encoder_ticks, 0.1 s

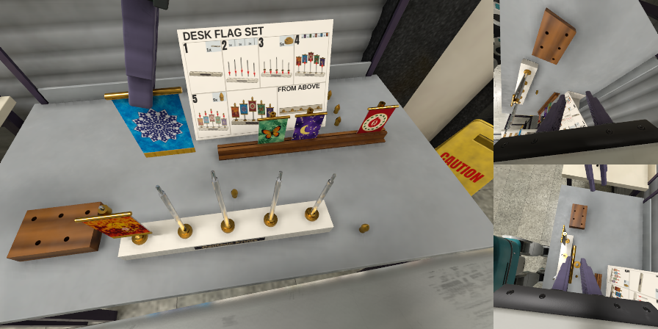R joints 126 15 -95 92 -52 74 -12, 390 70 379, 1 34 -94, 100 -4 0, 22. L joints 84 93 -78 97 123 -68 -51, 462 411 263, 42 -53 -74, 78 62 0, 51. Torso joints 353. Base. Head -10 55. Camera 141 -12 551, 56 -10 -82, -17 -99 0
3477,2221,965,3093,1461,2891,1908,22,3005,3102,1164,3155,3448,1273,1464,51,353,0,0,2048,1936,2674

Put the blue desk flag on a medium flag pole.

3507,2201,990,3139,1476,2872,1979,0,3005,3102,1164,3155,3447,1273,1465,51,353,0,0,2048,1936,2674
